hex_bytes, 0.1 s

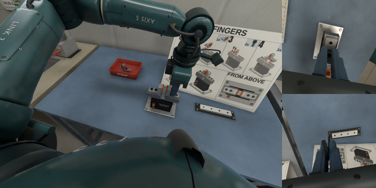R 363 172 170, 0 100 0, -98 0 22, 5. L 120 303 272, 0 100 0, -30 0 -95, 9. Base. Head 17 50. Camera 1279, 0 76 64, 100 0 0

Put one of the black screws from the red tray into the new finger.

800800800800800800FFF7FF7FD812800800800FF0800800800800800
